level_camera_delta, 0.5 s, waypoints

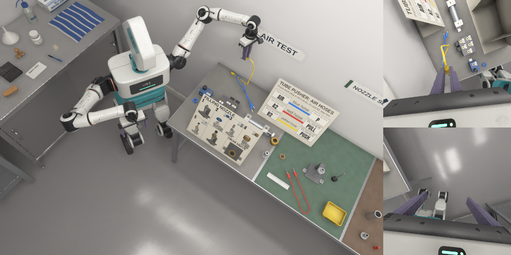R -208 1531 714, 0 100 0, -89 0 -45, 128. L 445 1379 1170, 7 99 -8, -77 1 -64, 14. Base. Camera 2592, 7 90 44, 100 -8 0

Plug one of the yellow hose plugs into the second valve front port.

R500500500 L481414466464539480486 B500500500
